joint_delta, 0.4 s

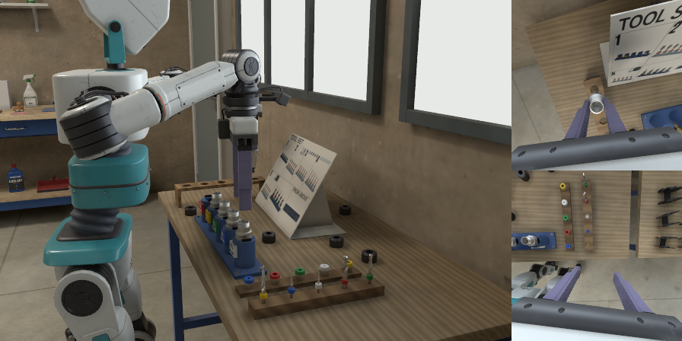R joints 110 85 -90 116 -80 107 -147, 349 -410 290, 0 0 -100, 0 -100 0, 80. L joints 100 63 -100 65 94 -91 5, 507 523 213, 0 1 -100, 6 -100 -1, 32. Torso joints 398. Base. Camera 235 -1360 580, 14 96 -24, 99 -15 -1

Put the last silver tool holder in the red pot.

R500501499500500499499500 L565557541691507411677490 B500500500
